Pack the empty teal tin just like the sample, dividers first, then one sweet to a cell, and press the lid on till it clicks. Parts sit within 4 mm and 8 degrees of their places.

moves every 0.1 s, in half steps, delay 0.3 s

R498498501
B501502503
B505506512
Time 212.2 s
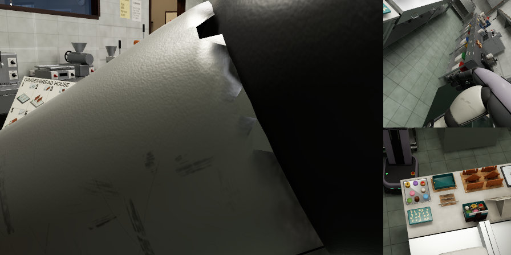C514 R544505353500600499565501576081t513490603i518589604m503589605r489590602e511501273

B509512525
B514519538
B518525550
B521530559
B523535567
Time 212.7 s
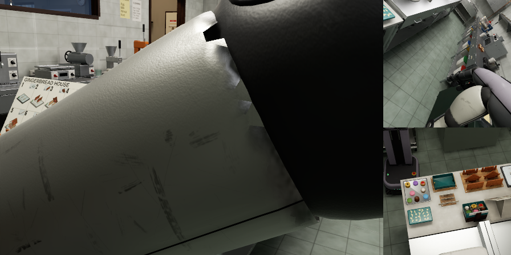C514 R541504363500600499561500579081t513490603i518589604m503589605r489590602e512501280

B525538573
B527540577
B527540579
B527540579
B526539576
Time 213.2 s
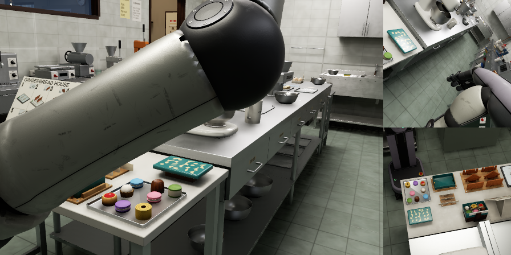C514 R515504412500600499540501591081t513490603i518589604m503589605r489590602e507501321

B524537571
B522533564
B519528555
B516522545
B512516534
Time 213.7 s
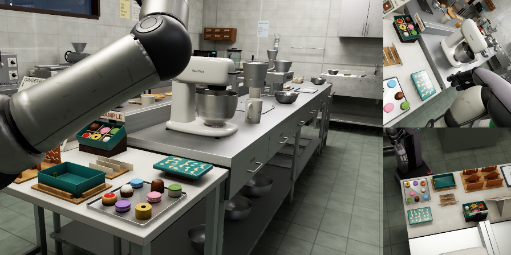C514 R471505460501600499514501599081t513490603i518589604m503589605r489590602e488501370

B508510521
hold
hold
hold
hold
